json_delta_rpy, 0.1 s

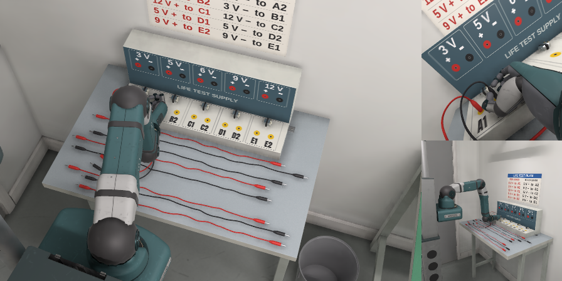R 669 237 66, 55 81 -22, 83 -56 0, 7, tips 18 31 105, 19 63 107, 6 43 72. Base. Camera -316 -374 1517, 52 20 -83, 36 -93 0

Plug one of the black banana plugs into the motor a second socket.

{"arm": {"position": {"x": -0.6, "y": 0.4, "z": 2.3}, "grip": 0.16, "thumb": {"thumb_x": 0.7, "thumb_y": 1.1, "thumb_z": -0.9}, "index": {"index_x": 1.1, "index_y": -2.0, "index_z": -0.3}}}
